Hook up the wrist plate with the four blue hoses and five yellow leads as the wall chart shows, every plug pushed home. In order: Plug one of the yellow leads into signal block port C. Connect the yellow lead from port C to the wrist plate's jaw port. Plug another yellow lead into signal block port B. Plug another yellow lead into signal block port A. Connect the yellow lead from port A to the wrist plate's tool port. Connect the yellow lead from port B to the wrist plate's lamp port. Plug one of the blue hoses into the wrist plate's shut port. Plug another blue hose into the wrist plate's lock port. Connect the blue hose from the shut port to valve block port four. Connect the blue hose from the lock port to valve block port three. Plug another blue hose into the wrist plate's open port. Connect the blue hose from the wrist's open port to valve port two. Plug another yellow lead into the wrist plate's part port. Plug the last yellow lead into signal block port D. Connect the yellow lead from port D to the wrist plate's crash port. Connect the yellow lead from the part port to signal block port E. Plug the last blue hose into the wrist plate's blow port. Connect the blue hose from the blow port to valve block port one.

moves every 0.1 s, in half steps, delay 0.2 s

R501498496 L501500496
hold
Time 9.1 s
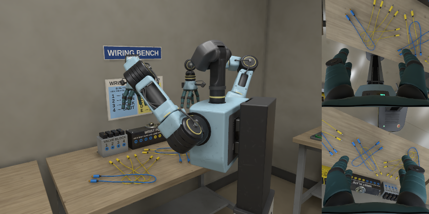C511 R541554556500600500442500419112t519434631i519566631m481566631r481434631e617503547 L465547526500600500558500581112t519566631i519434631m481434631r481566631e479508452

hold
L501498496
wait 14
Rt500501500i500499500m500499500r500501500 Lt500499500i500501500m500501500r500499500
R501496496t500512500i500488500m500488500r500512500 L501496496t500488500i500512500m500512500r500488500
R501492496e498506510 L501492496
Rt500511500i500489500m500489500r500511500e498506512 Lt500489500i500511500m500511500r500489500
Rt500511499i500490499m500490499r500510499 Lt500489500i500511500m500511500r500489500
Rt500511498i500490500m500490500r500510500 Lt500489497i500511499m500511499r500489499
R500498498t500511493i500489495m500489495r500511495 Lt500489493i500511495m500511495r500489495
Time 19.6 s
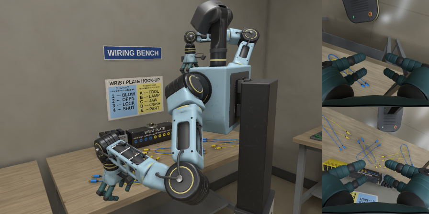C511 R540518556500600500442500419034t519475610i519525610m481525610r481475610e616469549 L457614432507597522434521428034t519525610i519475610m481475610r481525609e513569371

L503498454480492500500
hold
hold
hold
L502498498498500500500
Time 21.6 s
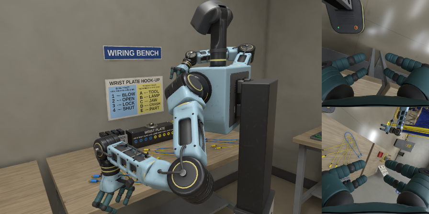C511 R513523539444553437485418444034t519475610i519525610m481525610r481475610e620486563 L458615412507600495442500418034t519525610i519475610m481475610r481525609e514565367

R398588597444598528500
R415648624464606495500
R439706627483602460500
R472756603495588430500
R502774565511566408500e456626506
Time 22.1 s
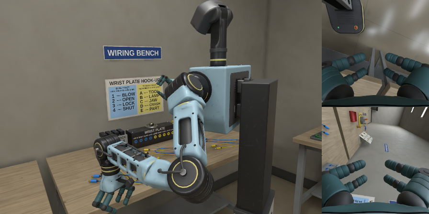C511 R492534556405508470495401487034t519475610i519525610m481525610r481475610e620514573 L458615412507600495442500418034t519525610i519475610m481475610r481525609e514565367

R520748532537532401500e446612504
R531698510563496404500e442592503
R534650494574460408500e436572504 L500500498
R536618480576436413500e434560504
R539598467567418415500e432552503
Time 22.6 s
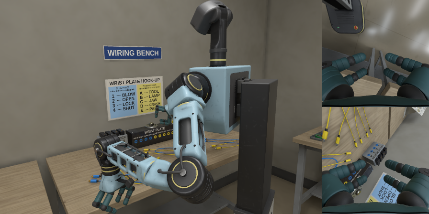C511 R492582569420559508441423477034t519475610i519525610m481525610r481475610e612537575 L458615412507600495442500418034t519525610i519475610m481475610r481525609e514565367

R543582457556408419500e428542503
R546566450545400423500e426536502
R548550448536396427500e429530501
R548536450529396434500e431524501
R547524454520400439500e435518500
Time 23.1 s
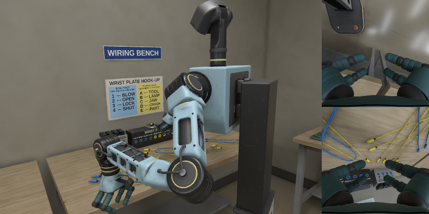C511 R500602562458591506445480419034t519475610i519525610m481525610r481475610e599547576 L458615412507600495442500418034t519525610i519475610m481475610r481525609e514565367

R544514460514406446500e439514499
R541506467507416452500e445510498
R536500472503426460500e454508497
R528496479502440466500
R523496484501454474500
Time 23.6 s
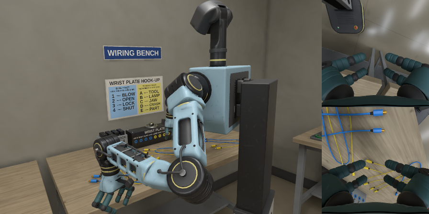C511 R509606555490600502498502400034t519475610i519525610m481525610r481475610e587551575 L458615412507600495442500418034t519525610i519475610m481475610r481525609e514565367

R516496491501470482500
R511496494500482490500
R507498497
hold
hold
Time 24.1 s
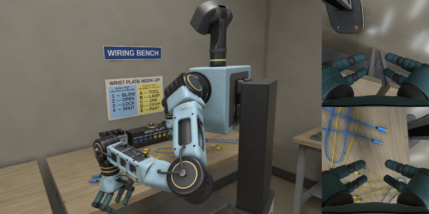C511 R513606551507600503529500404034t519475610i519525610m481525610r481475610e582551575 L458616412507600495442500418034t519525610i519475610m481475610r481525609e514565367

hold
hold
hold
R502500502
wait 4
B504500497
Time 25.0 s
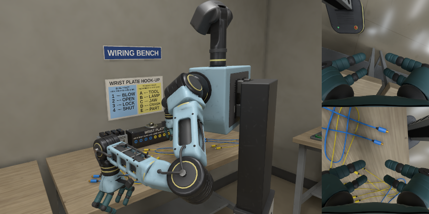C511 R514606552508600503531500405034t519475610i519525610m481525610r481475610e582551575 L458615412507600495442500418034t519525610i519475610m481475610r481525609e514565367

B512499490
B522497482
R497502506 B532496474
B542495466
B550493460
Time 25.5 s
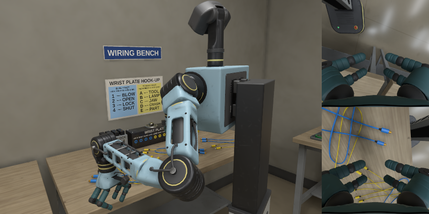C511 R513605557507600503527501404034t519475610i519525610m481525610r481475610e581551578 L452615419506600496439500421034t519525610i519475610m481475610r481525609e508565372

B555492455
B557492453
B558492452
B557491454
B553492456
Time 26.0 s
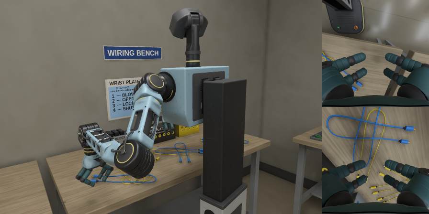C511 R509606585508600501512500401034t519475610i519525610m481525610r481475610e581551593 L428616458506600494428500431034t519525610i519475610m481475610r481525609e478565400

B548493461
B541495466
B532496474
B521498482
B511499491
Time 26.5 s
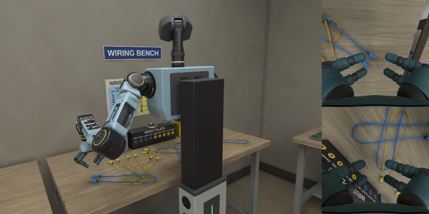C511 R510606608508600500498500400034t519475610i519525610m481525610r481475610e583551608 L412616494505600493419500442034t519525610i519475610m481475610r481525609e452565433

hold
hold
hold
hold
hold
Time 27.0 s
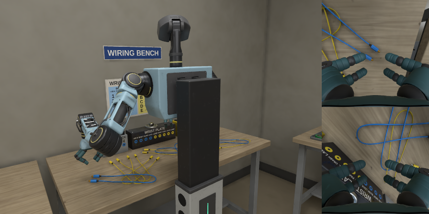C511 R512605613508600500495500400034t519475610i519525610m481525610r481475610e584551611 L410615502505600493417500444034t519525610i519475610m481475610r481525609e447565440

hold
hold
hold
R484510489
R459524482
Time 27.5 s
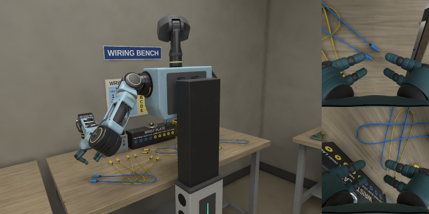C511 R511606614508600500495500400034t519475610i519525610m481525610r481475610e583551611 L410616502505600493417500444034t519525610i519475610m481475610r481525609e446565441

R426542470
R400556459
R381570449
R372582443
R384596446
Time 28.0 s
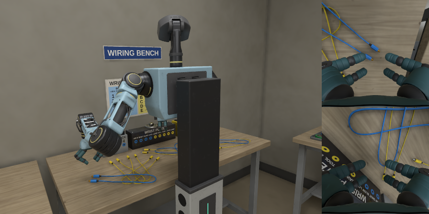C511 R500613609509600499495500400034t519475610i519525610m481525610r481475610e574556611 L410615503505600493417500444034t519525610i519475610m481475610r481525609e446565441

R407606452
R441602468
R468588486
R489558496
hold
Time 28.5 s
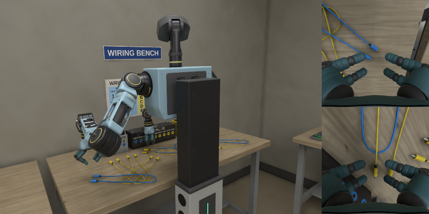C511 R480630601510600499495500400034t519475610i519525610m481525610r481475610e551564603 L409616502505600493417500444034t519525610i519475610m481475610r481525609e446565441

hold
hold
hold
R502500500
R502508500500502502500t500504500i500495500m500495500r500505500
R502524502500510502500
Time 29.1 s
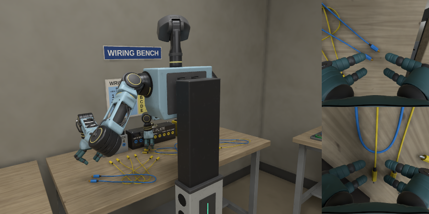C511 R479637600508600500495500400034t519475610i519525610m481525610r481475610e549566601 L409616502505600493417500444034t519525610i519475610m481475610r481525609e446565441

R502534502500512502500t500504500
R502534500t500506500i500495500m500495500r500505500
R502526498i500495500m500495500r500505500
Rt500506500i500495500m500495500r500505500
Rt500506500i500495500m500495500r500505500
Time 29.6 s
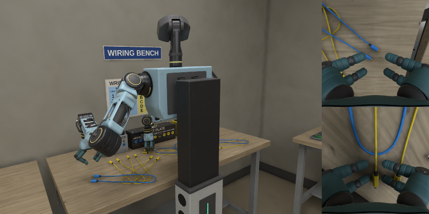C511 R478642600508600499490500401022t519481610i519519609m481519609r481481609e548568600 L409616502505600493417500444034t519525610i519475610m481475610r481525609e446565441

Rt500506499i500495499m500495500r500505500
R504506501t500506500i500495500m500496501r500504501
Rt500505500i500495500m500496501r500502501
Rt500505500i500495500m500501501r500499501
Rt500505500i500495500
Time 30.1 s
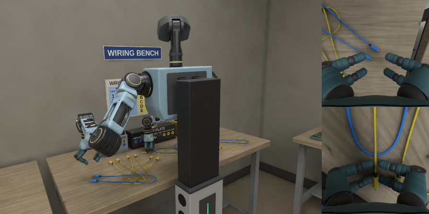C511 R478643600507600499490500401006t519490609i519512609m481513608r481487608e548568599 L409616502505600493417500444034t519525610i519475610m481475610r481525609e446565441

Rt500505500i500495500
Rt500506499i500494499
Rt500502499i500498499m500500501r500500501
Rt500505496i500493495m500495498r500505498
Rt500508493i500488490m500490494r500510494
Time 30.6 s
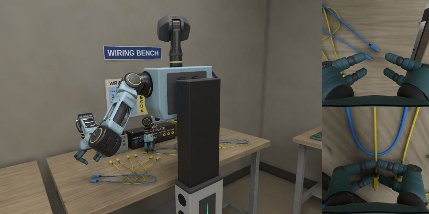C511 R478643600507600499490500401000t519495611i519509611m481513608r481487608e548568599 L409616502505600493417500444034t519525610i519475610m481475610r481525609e446565441

Rt500510491i500485487m500487491r500513491
Rt500509492i500486488m500488492r500512492
hold
R504498499i500487490
R504482499
R507456497500502498500
